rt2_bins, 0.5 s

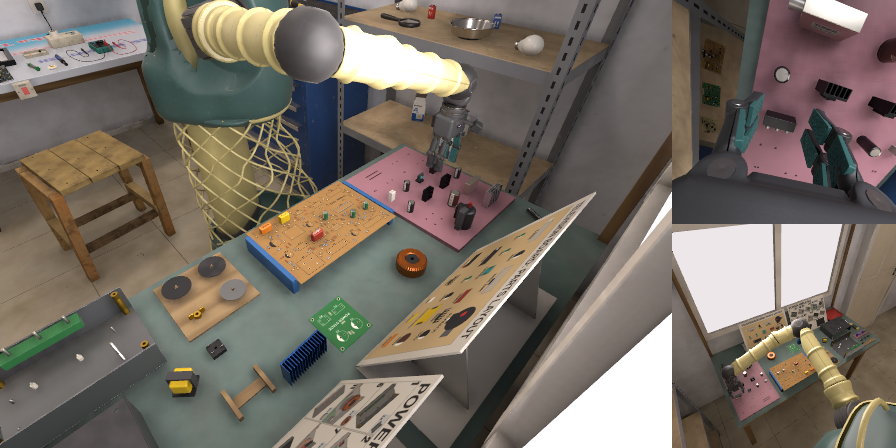R 731 -215 46, 0 0 -100, -54 -84 0, 61. Base. Camera 644 -1177 629, -18 71 -68, 97 24 0

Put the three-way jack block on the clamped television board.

0 130 129 113 128 128 128 128 128 128 128
